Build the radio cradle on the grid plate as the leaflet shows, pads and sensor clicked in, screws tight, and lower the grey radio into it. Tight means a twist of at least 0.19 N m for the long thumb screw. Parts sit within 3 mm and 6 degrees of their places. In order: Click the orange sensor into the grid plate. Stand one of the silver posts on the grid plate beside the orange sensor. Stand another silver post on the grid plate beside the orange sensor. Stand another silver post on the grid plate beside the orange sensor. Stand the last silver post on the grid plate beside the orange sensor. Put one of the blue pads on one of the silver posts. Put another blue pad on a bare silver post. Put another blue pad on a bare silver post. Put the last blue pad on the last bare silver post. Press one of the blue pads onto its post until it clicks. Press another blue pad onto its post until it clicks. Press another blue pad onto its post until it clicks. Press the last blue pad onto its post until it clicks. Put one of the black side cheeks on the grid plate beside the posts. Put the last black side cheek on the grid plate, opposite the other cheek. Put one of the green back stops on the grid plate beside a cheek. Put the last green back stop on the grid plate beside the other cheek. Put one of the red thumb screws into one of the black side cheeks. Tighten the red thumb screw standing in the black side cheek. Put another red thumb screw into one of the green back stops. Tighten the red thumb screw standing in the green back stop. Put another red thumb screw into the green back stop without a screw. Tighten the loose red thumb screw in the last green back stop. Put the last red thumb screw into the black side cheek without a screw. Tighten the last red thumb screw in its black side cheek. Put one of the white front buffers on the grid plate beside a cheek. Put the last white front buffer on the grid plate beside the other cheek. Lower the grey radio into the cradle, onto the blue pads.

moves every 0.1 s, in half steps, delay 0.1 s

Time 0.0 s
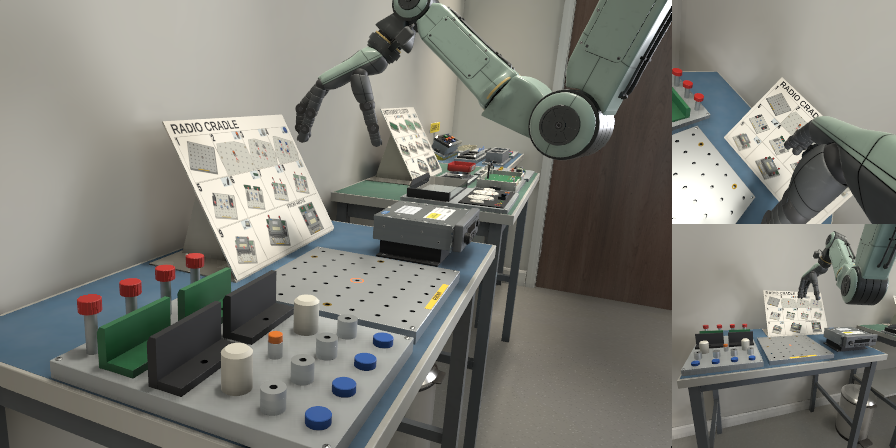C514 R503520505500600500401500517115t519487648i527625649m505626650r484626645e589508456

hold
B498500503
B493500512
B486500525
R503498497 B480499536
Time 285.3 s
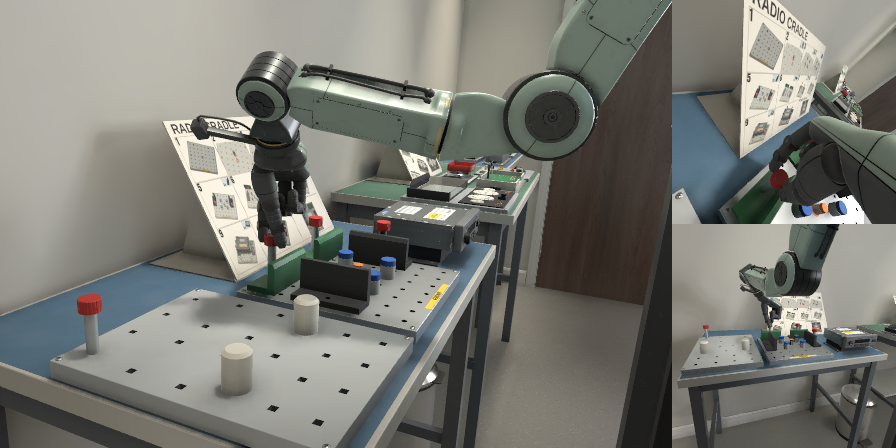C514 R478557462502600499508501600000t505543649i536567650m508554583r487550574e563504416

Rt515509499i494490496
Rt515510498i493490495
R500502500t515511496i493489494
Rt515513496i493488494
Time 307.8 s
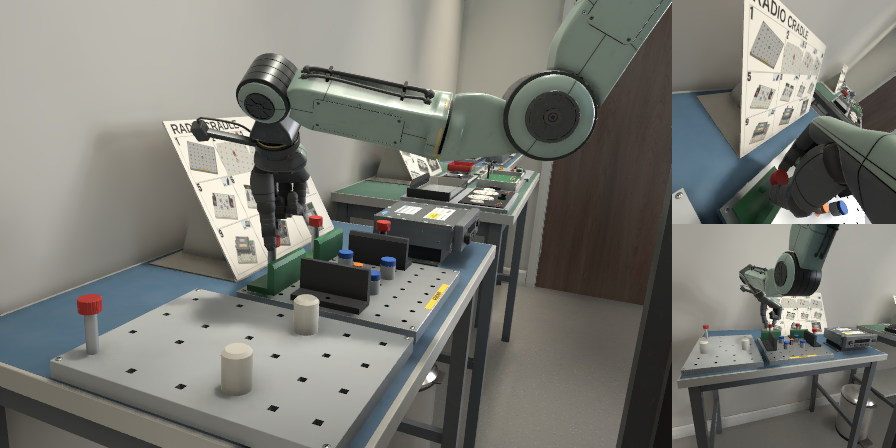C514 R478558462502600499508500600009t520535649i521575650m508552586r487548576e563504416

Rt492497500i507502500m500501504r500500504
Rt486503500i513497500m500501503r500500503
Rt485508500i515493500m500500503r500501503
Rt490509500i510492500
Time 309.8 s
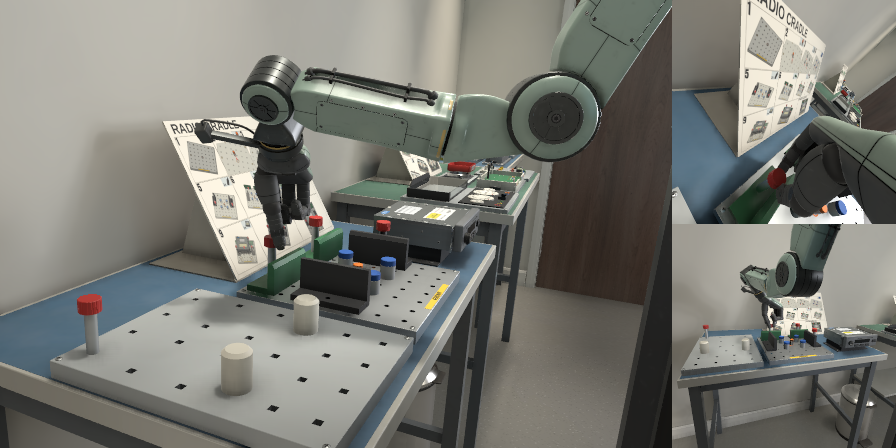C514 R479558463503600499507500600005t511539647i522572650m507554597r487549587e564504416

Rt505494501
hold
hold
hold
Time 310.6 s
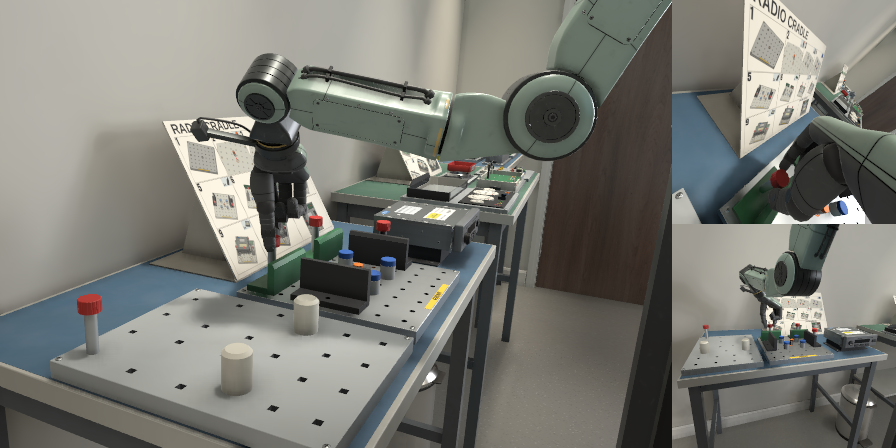C514 R478558462502600499508500600017t519530649i521580650m508554593r487548583e563504416

R500478500m500499498
R499462497500498500500m500499498
R489464482500490500500m500499498
R475474462500480500500
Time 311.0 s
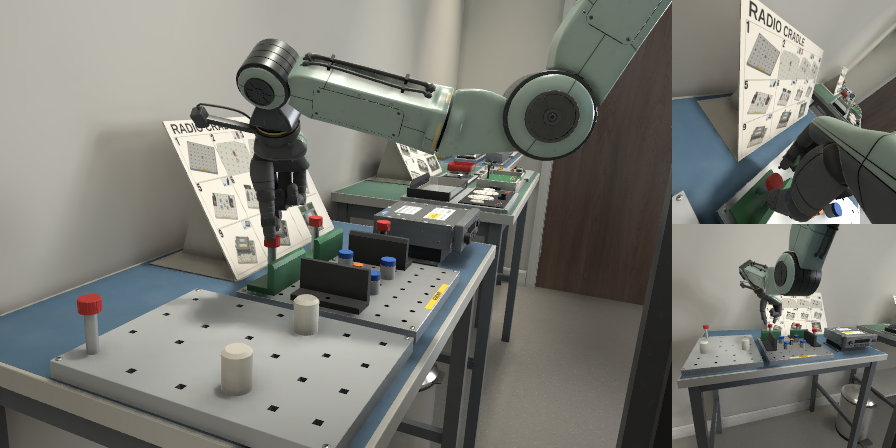C514 R477552462502600499506500600020t519529649i520583650m508553591r487548580e563504416

R459482440500468500500
R447488423500460500500
R438492408499452502500
R434494400499448502500
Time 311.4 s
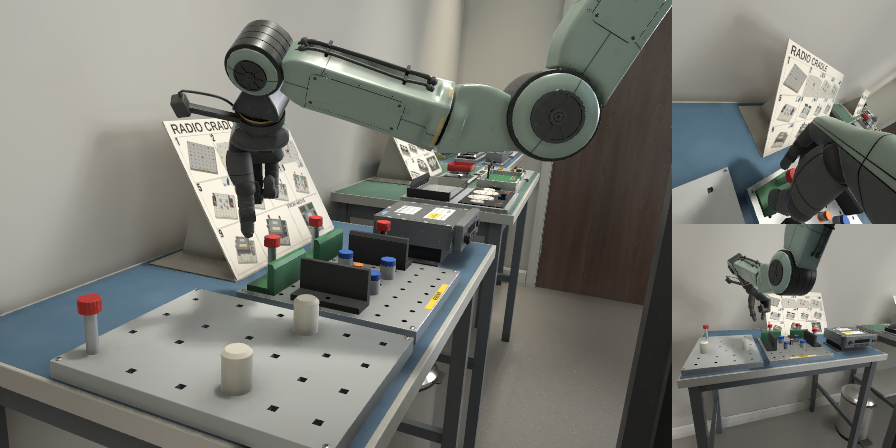C514 R466548444502600500475500597019t519529649i520583650m508552590r487548580e561503411

R430496398499446502500
R428498397498444504500
R429498395498444504500
R431500396498446504500
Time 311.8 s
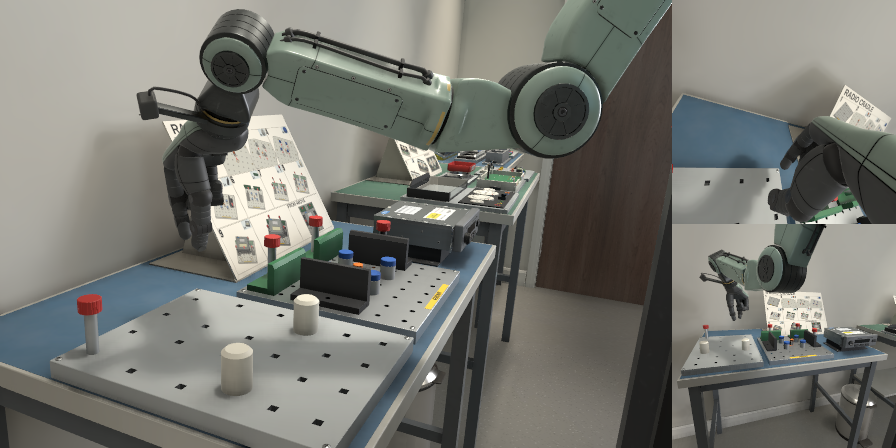C514 R452548424501600501442500581019t519529649i520583650m508552590r487548580e558502406

R431500401497446503500
R437504407497450501500
R447504423497458503500
R458508442497468503500
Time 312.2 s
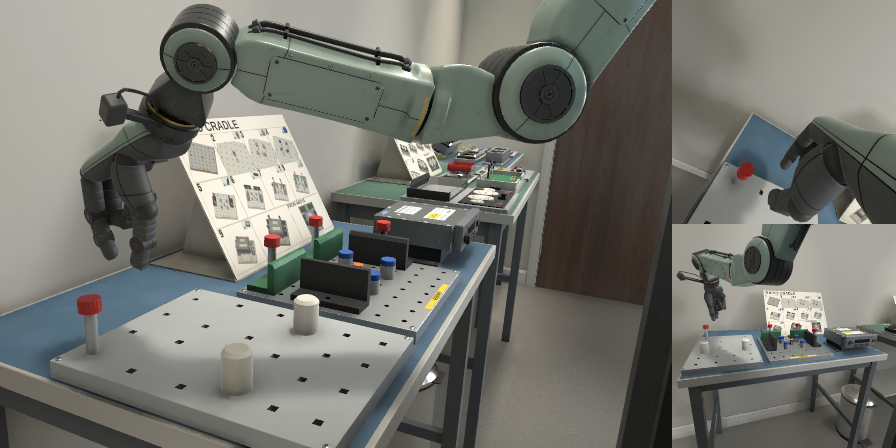C514 R438548403501600501415500553019t519529649i520583650m508552590r487548580e551498401

R474514464499480502500
R487518481499490502500
R495514491
R497504497497498501500
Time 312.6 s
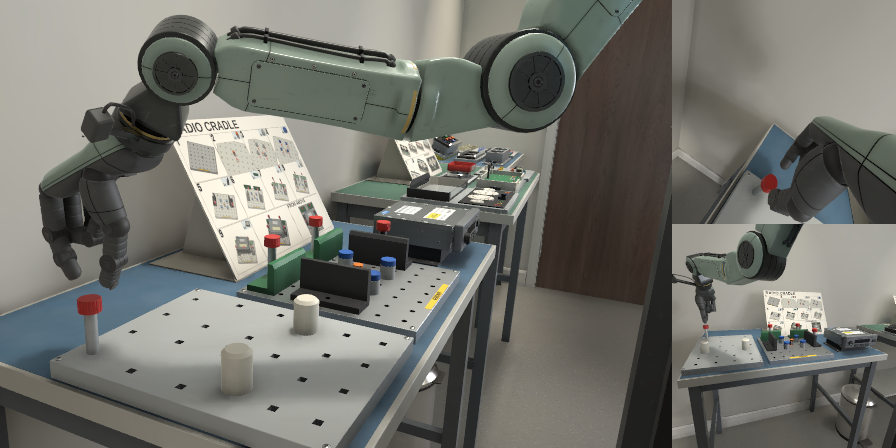C514 R433552396501600501409500541019t519529649i520583650m508552590r487548580e547495399

R500500500
R501500503499500502500
hold
hold
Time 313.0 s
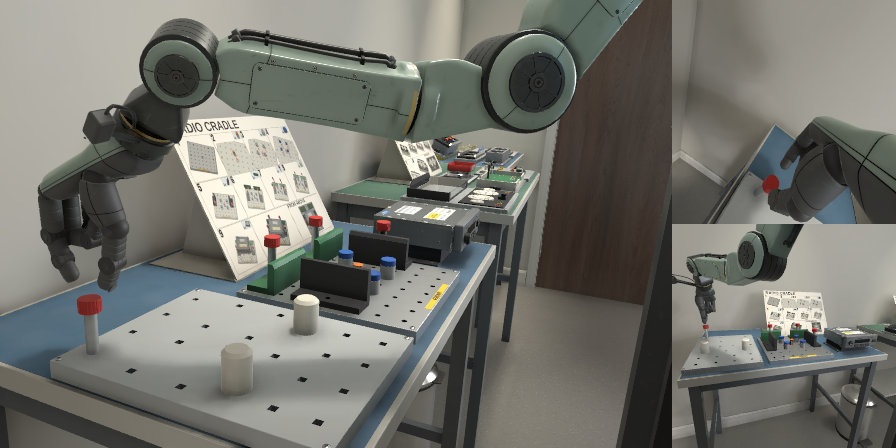C514 R433552396500600500409500541019t519529649i520583650m508552590r487548580e548495400

R500516500
R497534501
R497536501
R497528501t501502500i500499500
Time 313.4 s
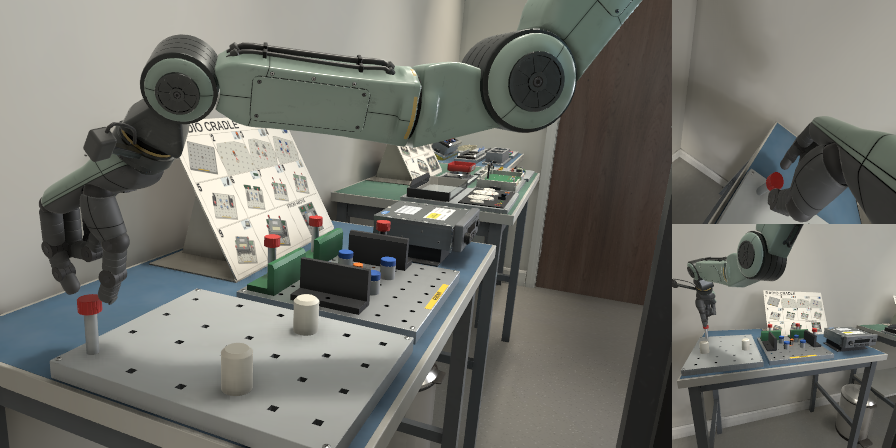C514 R433557396500600500409500541019t519529649i520583650m508552590r487548580e547495400

R500514500500502500500t500505500i500496500
Ri500496500
Rt500504500i500495500
Rt500504500i500495500
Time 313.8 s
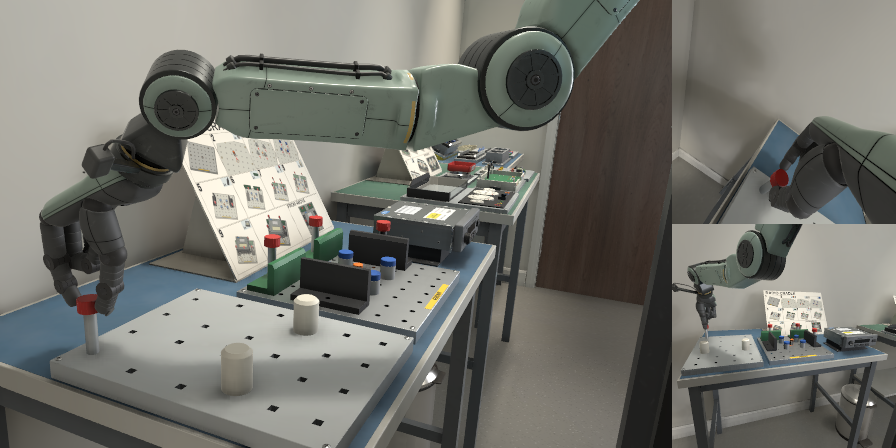C514 R432559396500600500409500542013t519534649i520579650m508552590r487548580e547494400

Rt500504500i500495500
Rt500502499i500497499
Rt501509497i502490497m500500497r500501497
Rt502516495i503484495m500500496r500500496
R500500500t502519495i503483495m500500496
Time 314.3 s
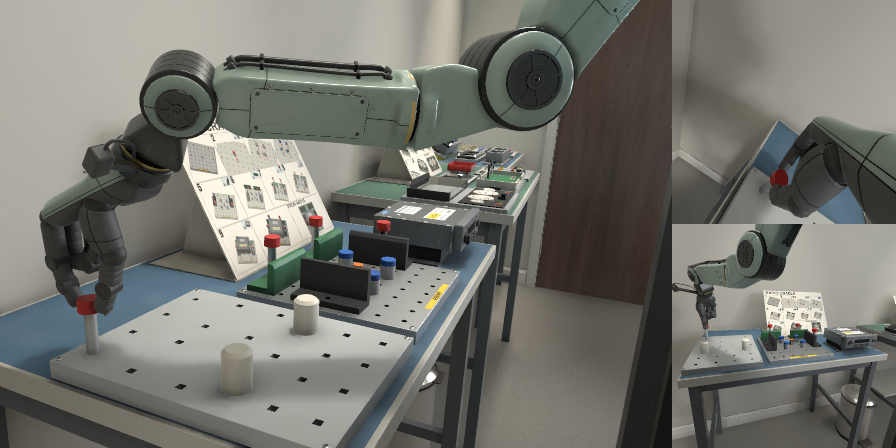C514 R432559396500600500409500541010t519536648i521576650m508552588r487549578e547495400

Ri503482495m500500496r500500497
R500496500t502518495m500500496r500500497
R500480500i502482494m500500496r500500497
R504464502m500500496r500501497
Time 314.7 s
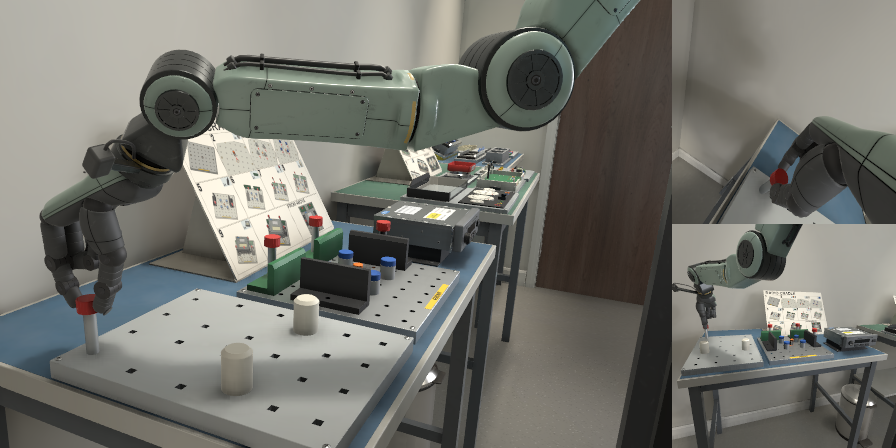C514 R432559396500600500409500542009t520536648i522576650m508552583r487548574e547495400

R519458511500492500500m500500496r500501497
R539464524500484500500
R561474541500474500500m500501497r500501497
R577482553500468500500
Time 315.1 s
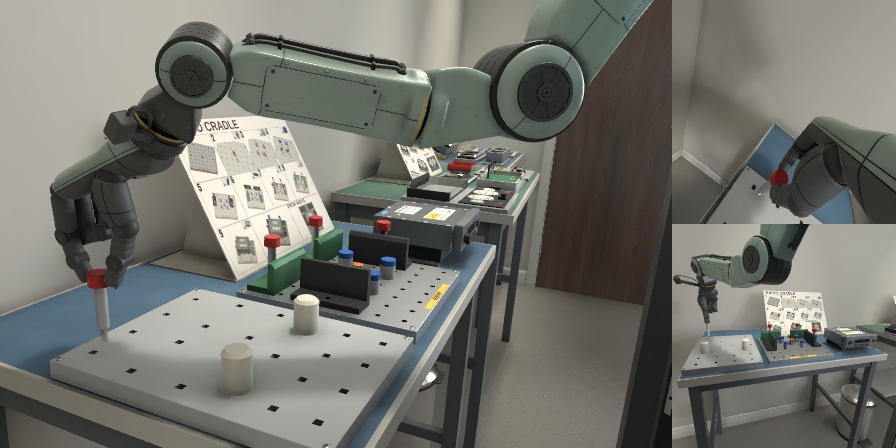C514 R437551398499600500407499536009t520536648i521575650m508553578r487549571e552498402

R592488559500462500500
R600492565501456498500m500501499r500502499
R605494569501454498500
R606496570498454499500
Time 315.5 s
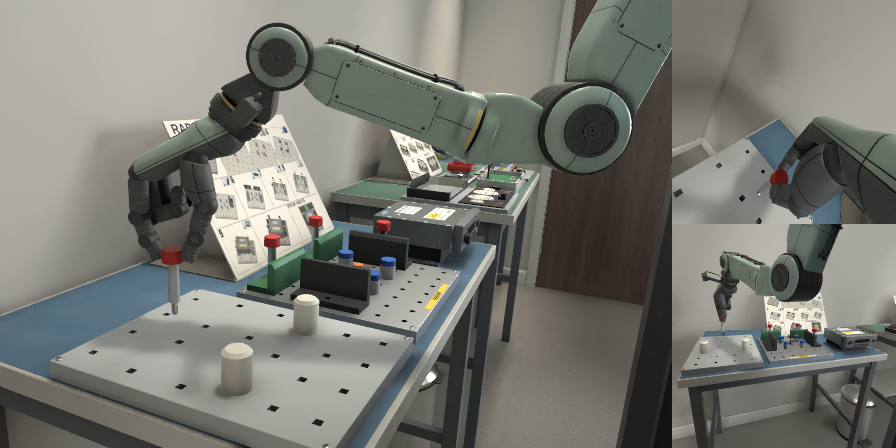C514 R456548411499600501400499508009t520536648i521575650m508554576r487551568e571507409

R607500568498454499500
R605502569499456497500
R601504568499458497500
R598504564501458498500
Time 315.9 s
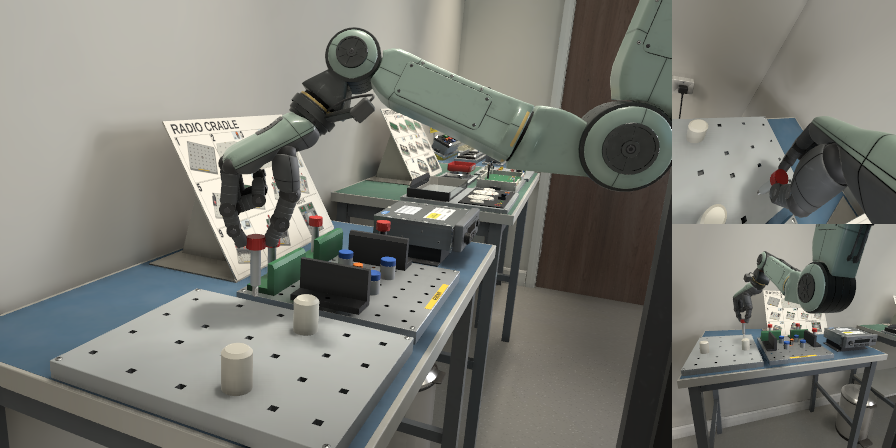C514 R479547426498600500403498474010t520536648i521575650m508554576r487552568e587511414

R583506553501464498500
R566508543499470497500
R543514531499480497500
R527522519499488497500
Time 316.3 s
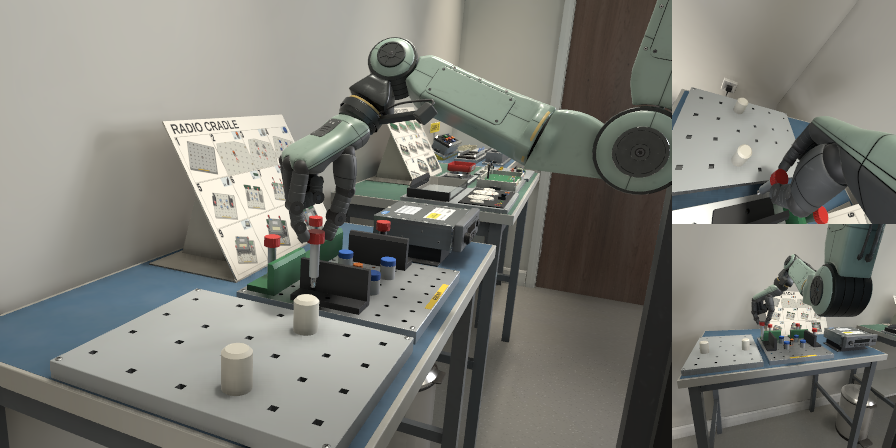C514 R498548439497600499415497447010t520536648i521575650m508554576r487552568e594512415

R512518508
hold
hold
R502500501
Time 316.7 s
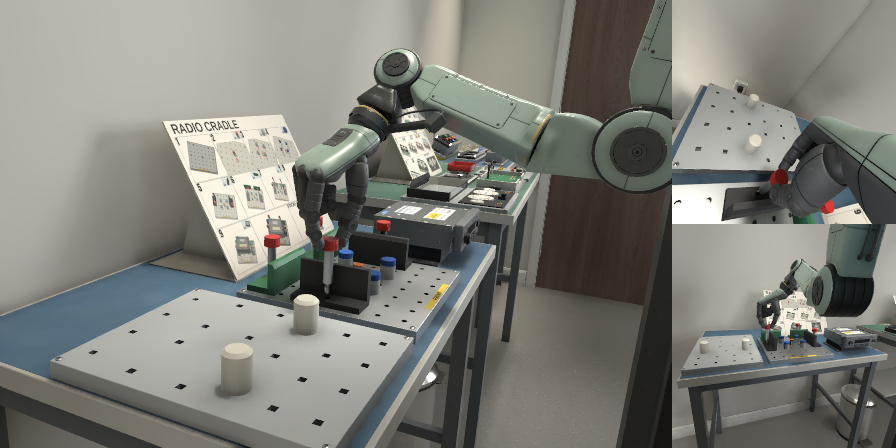C514 R500551440498600499417497445010t520536648i521575650m508554576r487552568e594512416

R502504501
R502508501501500503500
R502510501
R502510501
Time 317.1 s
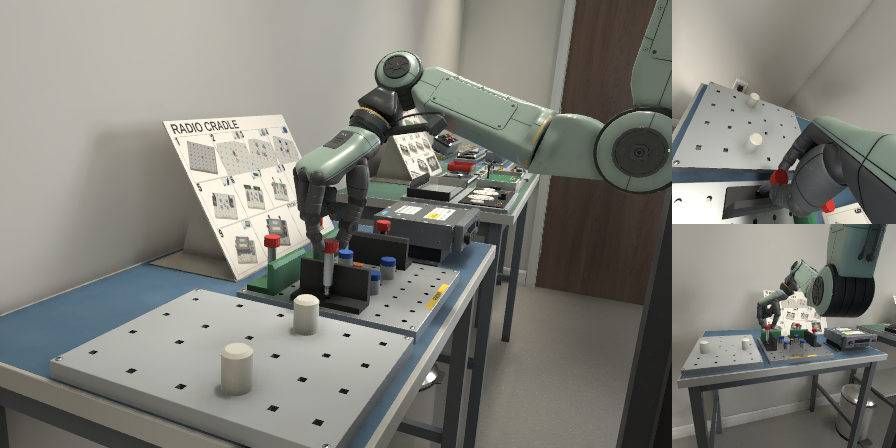C514 R501552441497600499417497444010t520536648i521575650m508554576r487552568e594512415

R500508500
R500508500
R500508500501500498500
R500508500
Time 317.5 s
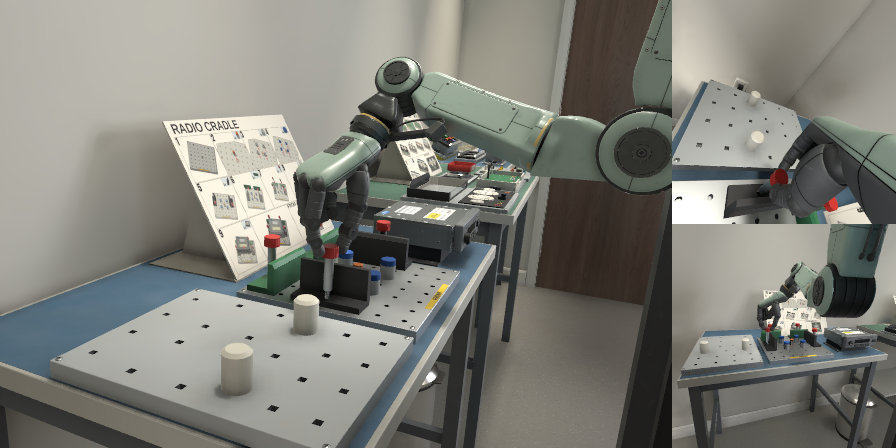C514 R501554441497600499417497445010t520536648i521575650m508554576r487552568e595512415

R500508500
R500508500
R500506500
R500504500
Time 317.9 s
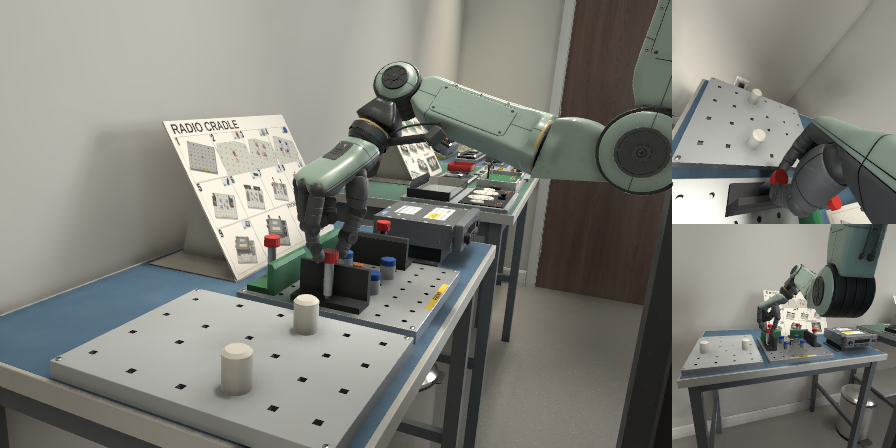C514 R501556441498600499417498444010t520536648i521576650m508554576r487552568e595512415

R500502500
hold
hold
R500500500503514499500
R500500500503530499500
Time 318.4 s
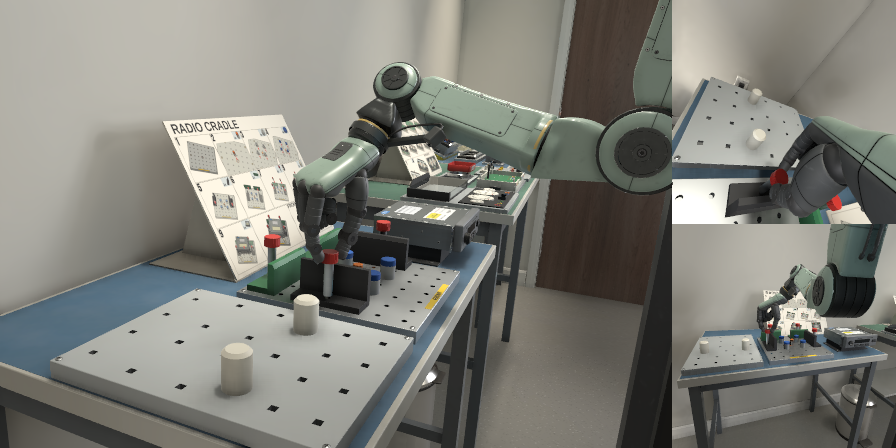C514 R501556441498600499416498446010t520536648i521575650m508554576r487552568e595512415

R500500500500548500500
R502500501500560500500
R502500501502564501500
R500500500502562501500
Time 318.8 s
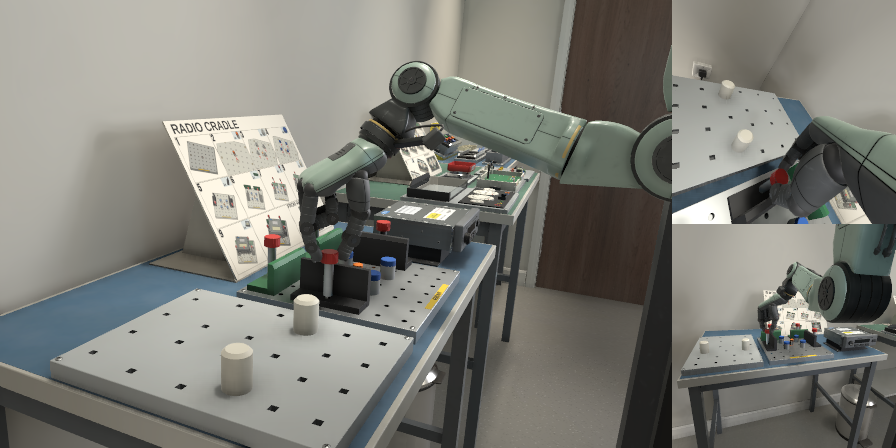C514 R501556441499600501402499481010t520536648i521576650m508554576r487552568e602513410

R500500500502558501500
R502500501502556501500
R502500501502554501500
R500500500502552501500
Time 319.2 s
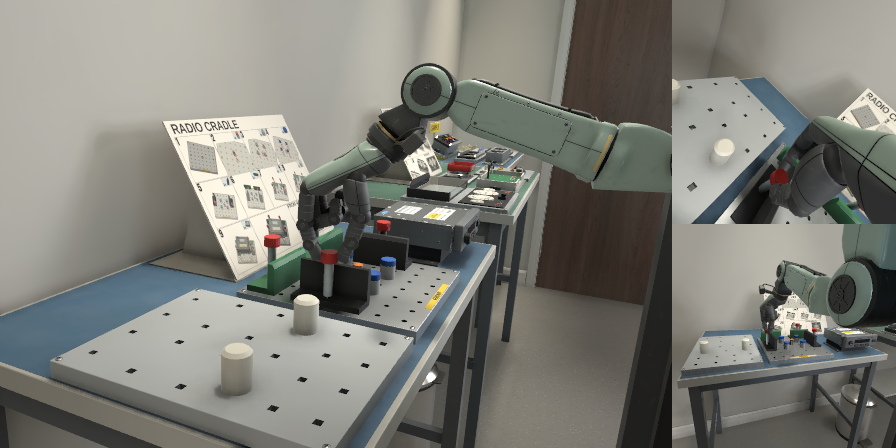C514 R501556441499600502403499525010t520536648i521576650m508554576r487552568e610513406

R500500500502554501500
R500500500502554501500
R500500500502554501500
R500500500502558501500
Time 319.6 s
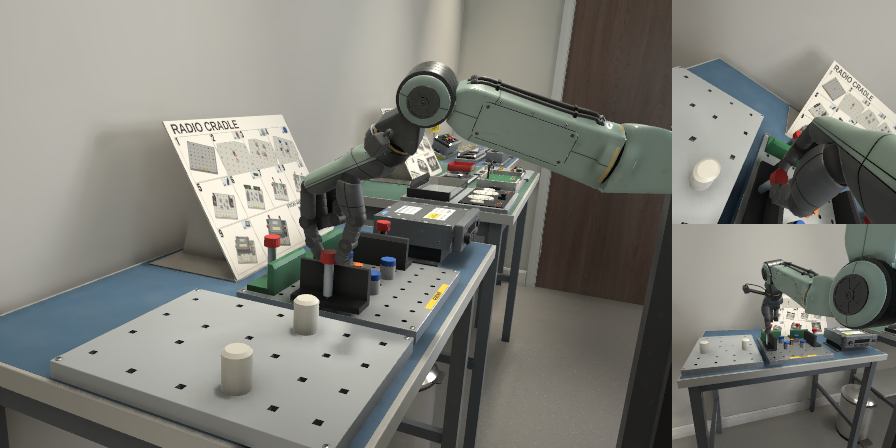C514 R501556441499600503422498562010t520536648i521575650m508554576r487552568e611513407

R500500500502562501500
R500500500500566500500
R500500500500568500500
R500500500501560498500
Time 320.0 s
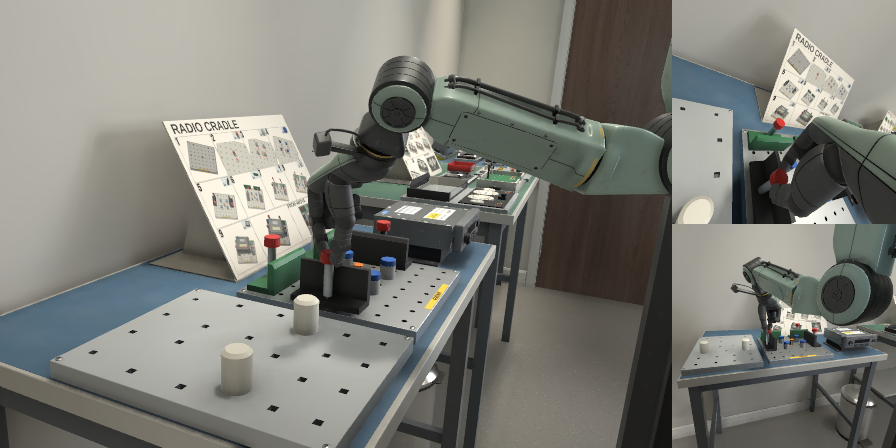C514 R501556441500600503460497592010t520536648i521575650m508554576r487552568e604513408

R500500500501546498500
R500500500500530500500
R501500503500514500500
hold
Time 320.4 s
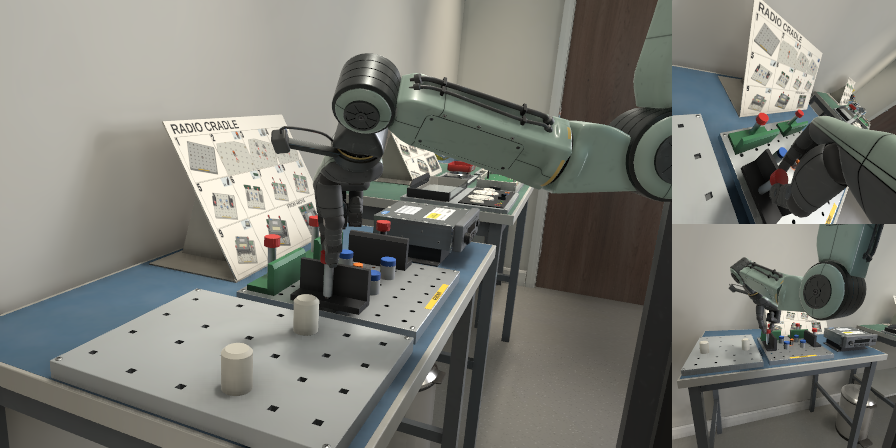C514 R501556440500600504489496599010t519536648i521575650m508554576r487552568e594513408

hold
Rt502515496i502485496m500500501
Rt501502499i501498499m500500502r500499502
Rt500495500i501505500m500500503r500499503
Rt496496500i504504500m500500503
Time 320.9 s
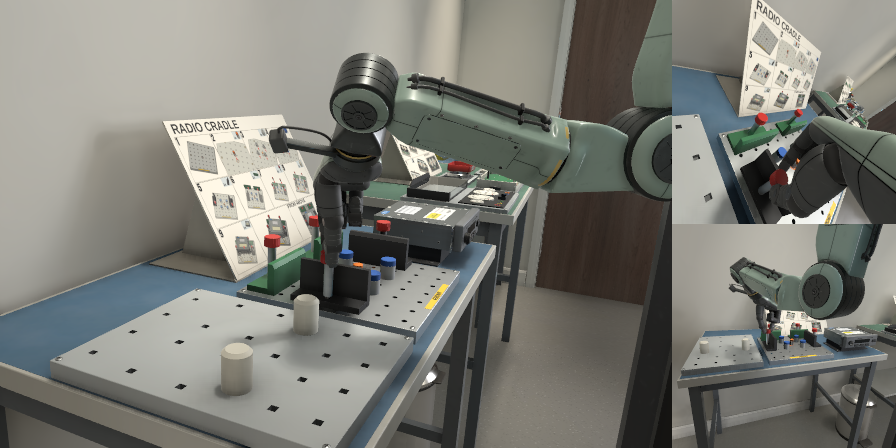C514 R501556441501600504490496599012t520535648i521576650m508554577r487551569e593513408

Rt489500500i509501500m500500503r500500502
Rt485506500i514495500r500500502
Rt486509500i513492500m500500502r500500502
Rt494509500i506491500r500500502
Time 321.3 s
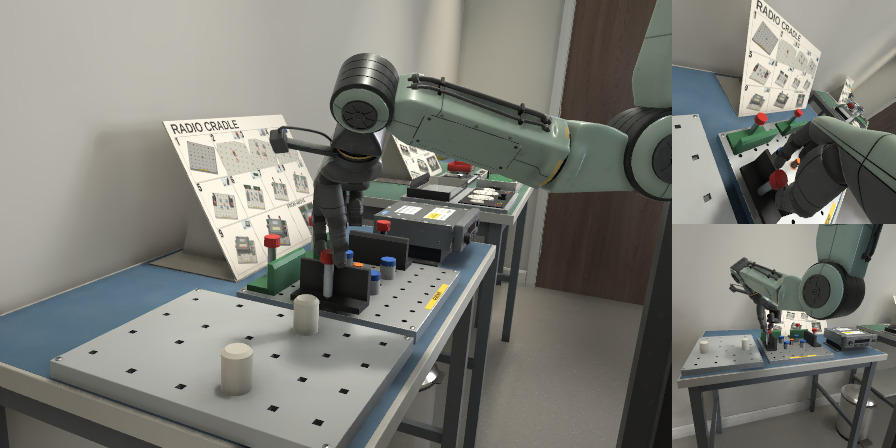C514 R501556441501600504490496599011t506535649i534576650m508554581r487551572e593513408

Rt504512499i498489498m500500502
Rt511514499i492486496
Rt512514498i492486495r500500501
Rt514509499i494490496
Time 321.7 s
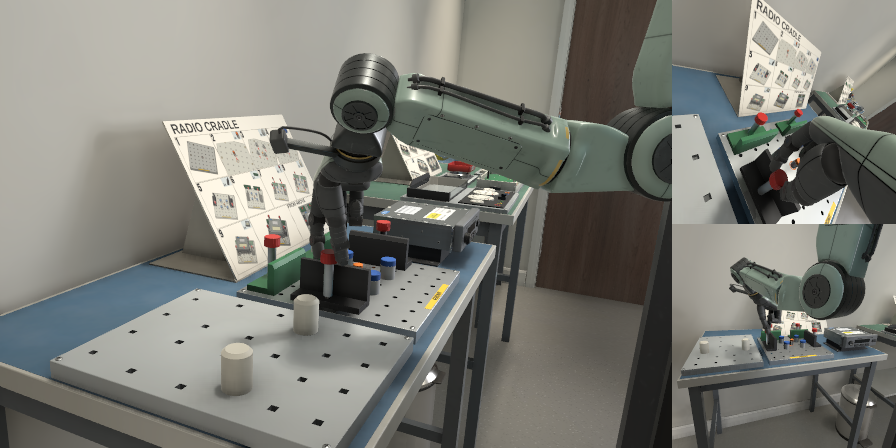C514 R501556441501600504490496599000t504544649i535568650m508554583r487551573e593513408

hold
Rt514509498i494489495m500500501
Rt514511497i493489495
Rt514512496i493488495
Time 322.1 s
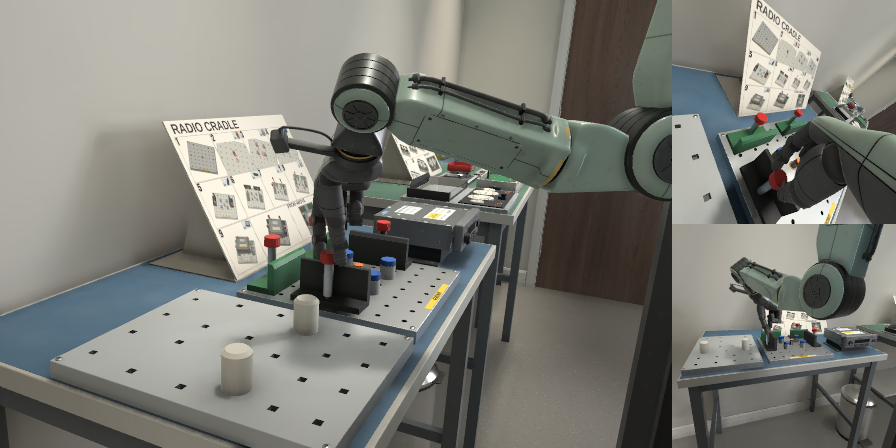C514 R501556441501600504490496599003t508540649i532571650m508554583r487551574e593513408

Rt514514495i494487494
Rt514515495i495486495r500499501
hold
Rt510517495i499485495
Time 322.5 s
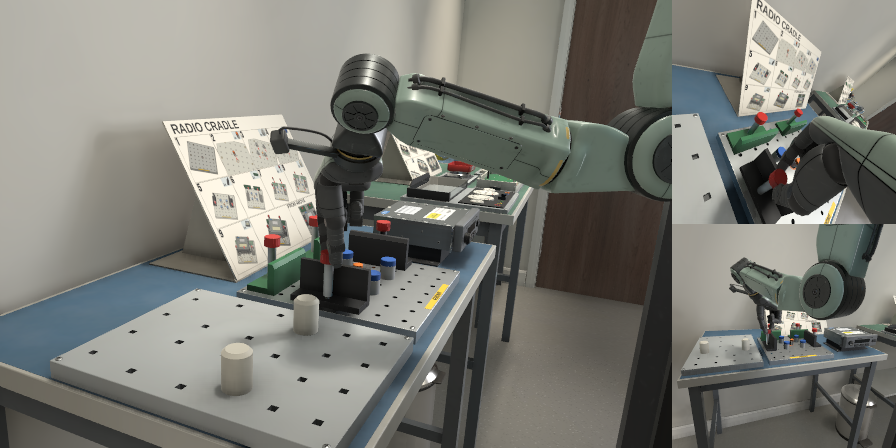C514 R501556441501600504490496599009t516536649i523574650m508554584r487550575e593513408

Rt502498499i498503499
Rt501495499i500506499
Rt499496500i502505500
Rt493499500i507502501
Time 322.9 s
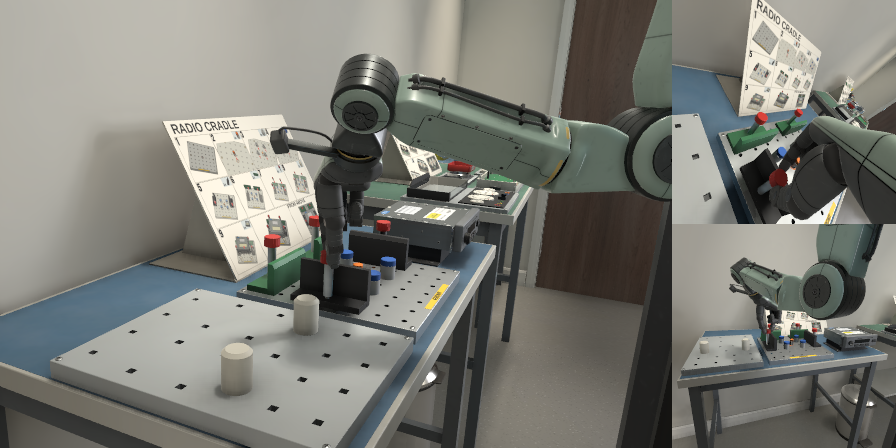C514 R501556441501600504490496599016t519532648i522579649m508554584r487550575e593513408

Rt487504500i513496500
Rt485509500i514492500
Rt490509500i509492500
Rt500511500i501491499
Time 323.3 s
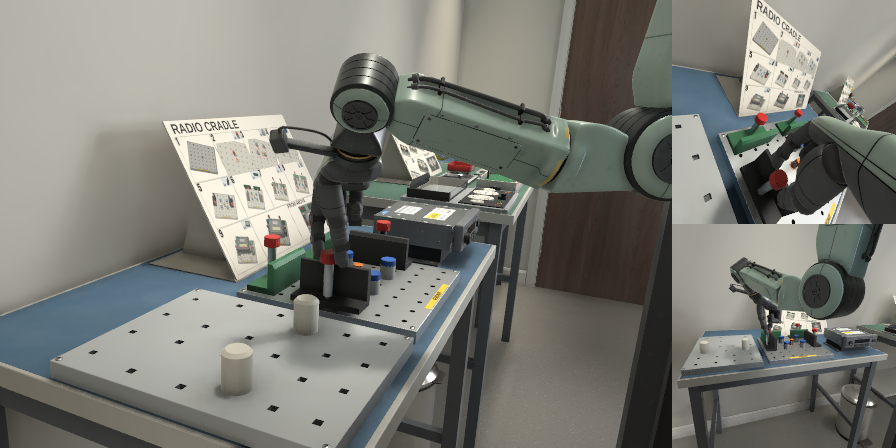C514 R501556441501600504490496599008t503537649i537574650m508554584r487550575e593513408

Rt509513499i494487497
Rt512514498i492485495
Rt514509499i494489496
hold
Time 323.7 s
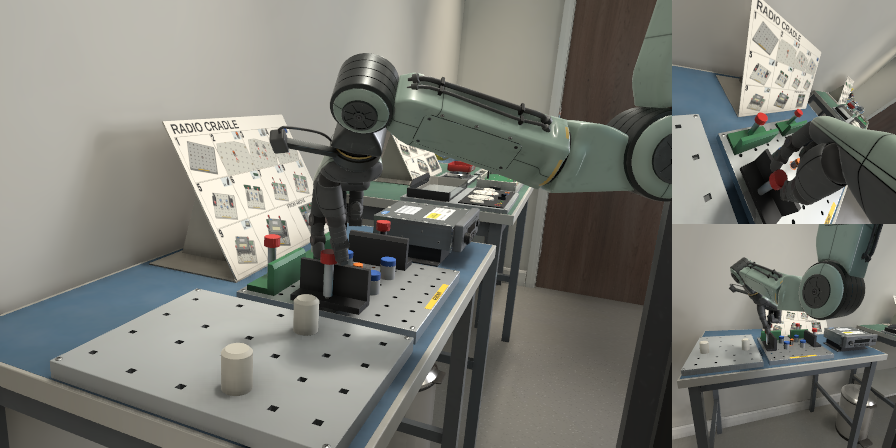C514 R501556441501600504490496599000t504544649i535568650m508554584r487550575e593513408

R500500500498500499500t514509498i494489495
Rt514510497i493489495
Rt515511496i493488494
Ri494488495
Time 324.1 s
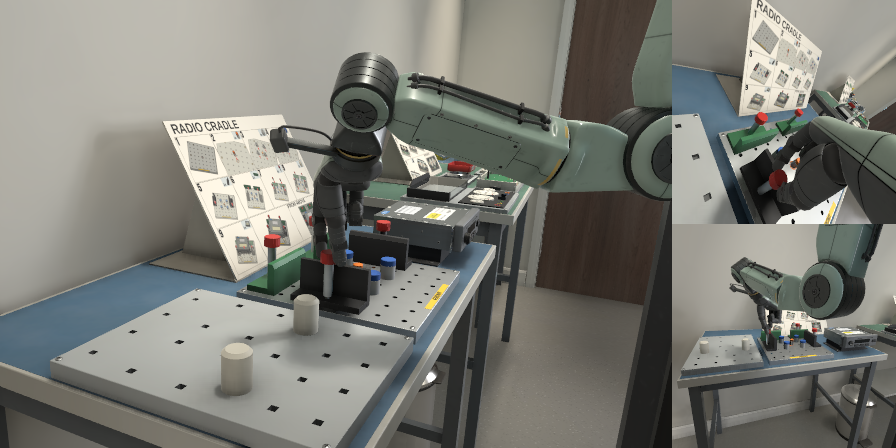C514 R501556441501600503490497599005t510539649i530572650m508554584r487550575e593513408

Rt514515495i495487495
Rt513516495i496486495
hold
Rt503499500i497502500
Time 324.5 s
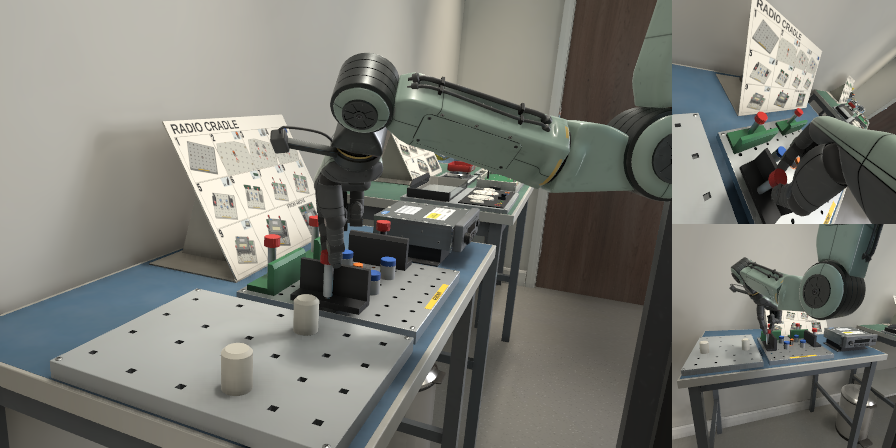C514 R501556441501600503490497599009t517536649i523574650m508554584r487550575e593513408

Rt501496499i499505500
Ri500505500
Rt496498500i505503500
Rt489502500i511499500
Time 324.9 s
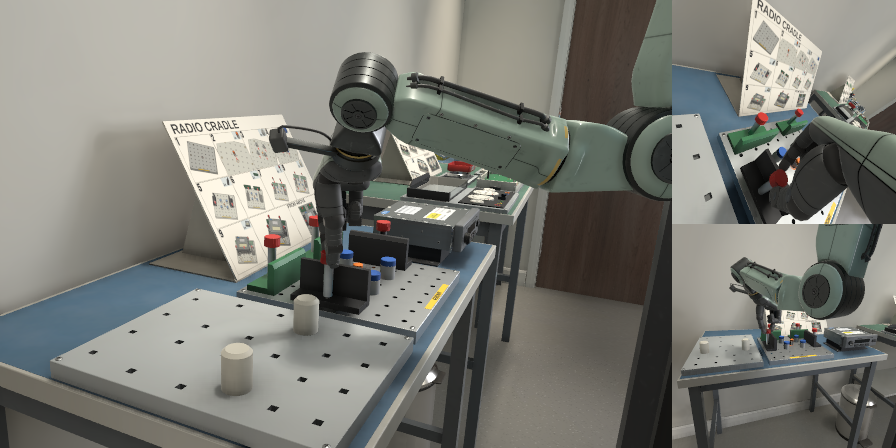C514 R501556441501600503490497599015t518532648i522579650m508554584r487550575e593513408

Rt485507500i514494500
Rt487509500i512492500
Rt496510500i505491499
Rt506512499i497488497
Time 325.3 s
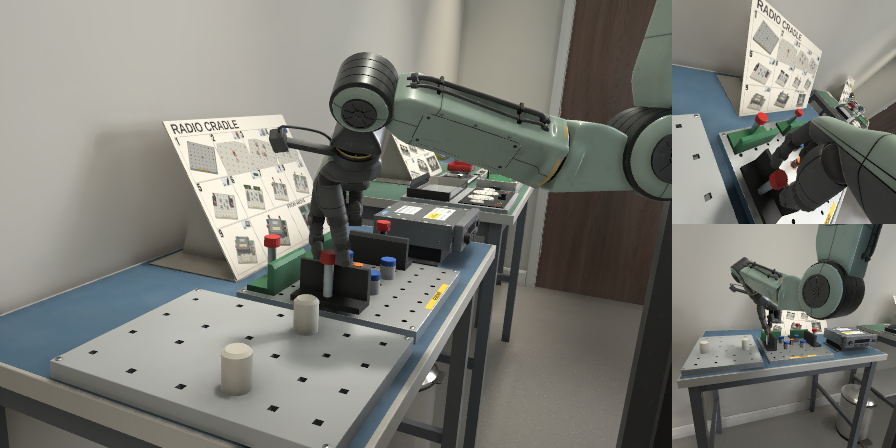C514 R501556441501600503490497599005t502539649i538572650m508554584r487550575e593513408

Rt512514498i492485495
Rt514508499i493489496
hold
Rt513508499i494490496
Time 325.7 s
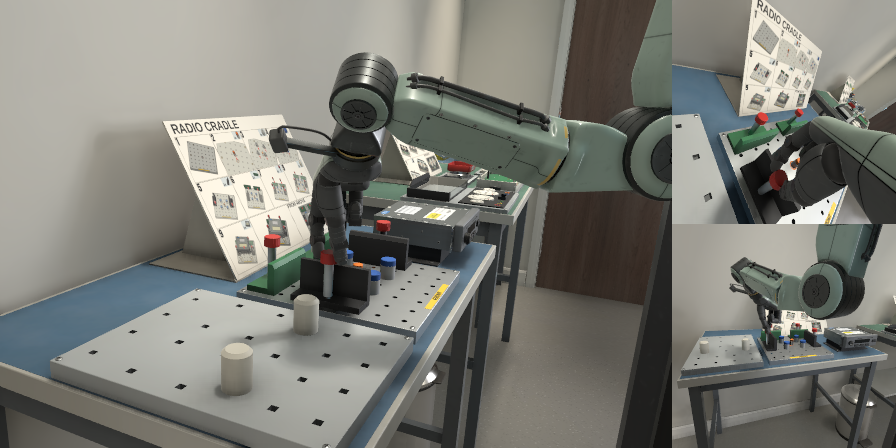C514 R501556441501600503490497599000t506544648i535568649m508554584r487550575e593513408

Rt513509498i494490496
Rt513511497i493489495
Rt514512496i493488495
Rt514514495i494487494
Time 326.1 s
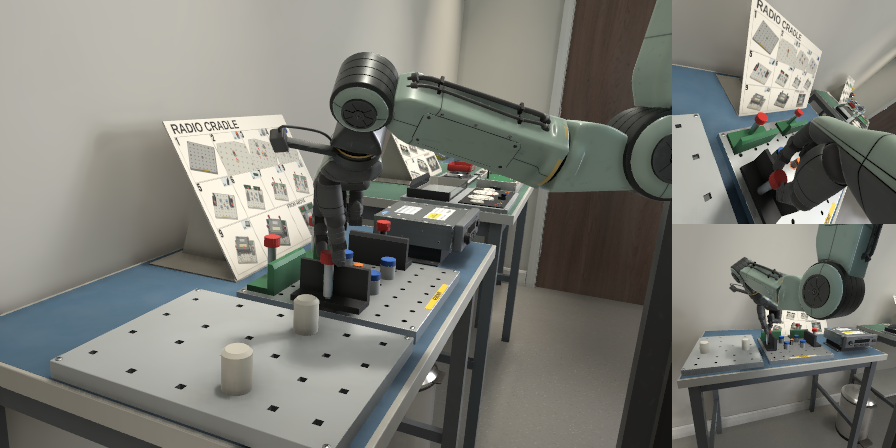C514 R501556441501600503490497599005t510539649i530572650m508554584r487550575e593513408

Rt513515495i495486495
hold
Rt504500499i497501500
R498500499t502498499i500504500
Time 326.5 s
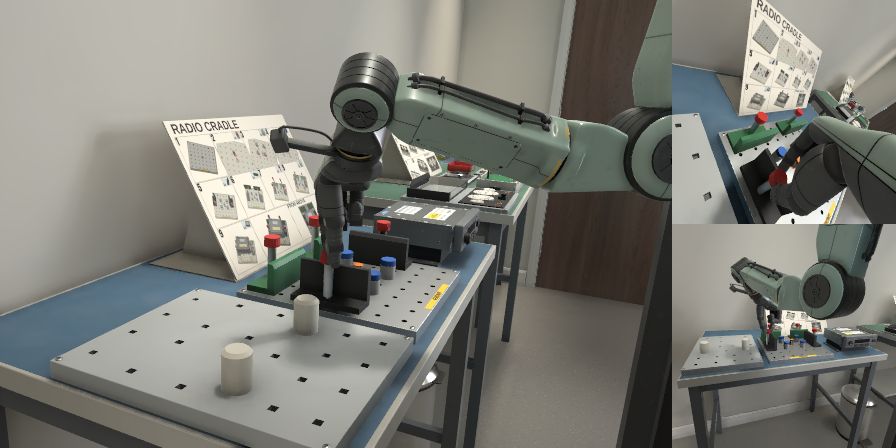C514 R501556441501600503490497599010t518536649i521574650m508554584r487550575e593513408

Rt501496500i500505500
Rt498498500i503503500
Rt491500500i508500500
Rt486505500i514496500
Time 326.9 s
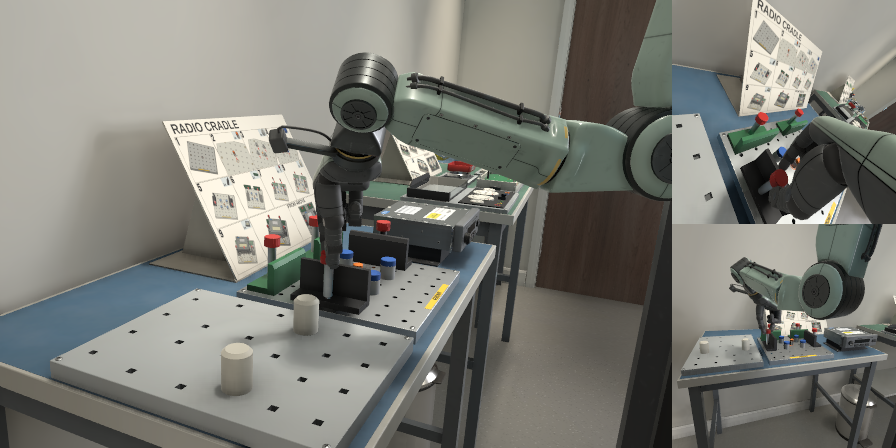C514 R501556441501600503490497599016t517532649i523579650m508554584r487550575e593513408

Rt486508500i514492500
Rt492509500i508492500
Rt502511499i499490498
Rt510514498i493486496
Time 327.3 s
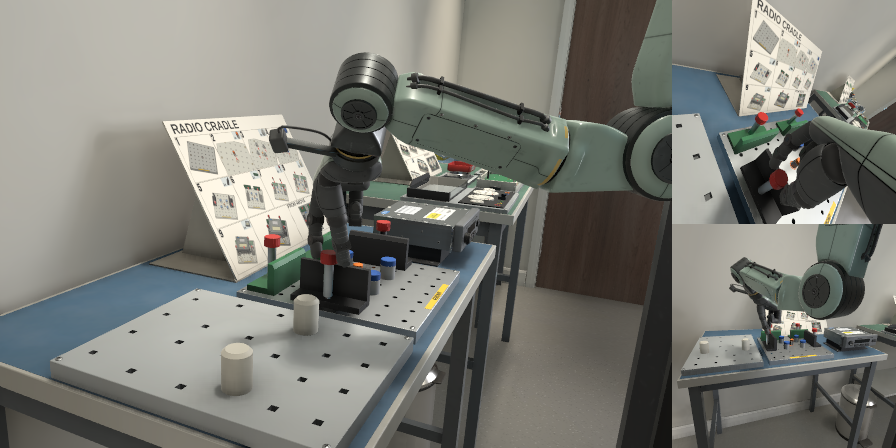C514 R501556441501600503490497599000t503542649i537569650m508554584r487550575e593513408

Rt512514498i492485495
Rt513507499i494489496
Ri494490496
Rt513508498i494490495
